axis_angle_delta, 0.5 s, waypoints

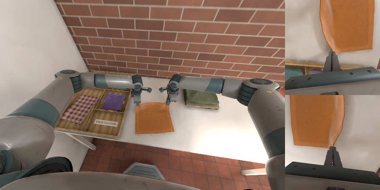R 642 -124 890, 8 1 -100, 98 17 8, 3. L 600 113 891, 8 1 -100, -98 -17 -8, 3. Base. Head 8 50. Camera 133 11 1577, 63 9 -77, 14 -99 0

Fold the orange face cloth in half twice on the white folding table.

right position: -7.0 -1.3 2.9; rotation: 0.19 -0.98 -0.01 7.4; gripper: 0.0
left position: -7.4 -1.2 3.1; rotation: 0.19 -0.98 -0.02 7.4; gripper: 0.1
base: 0.0 0.0 0.0
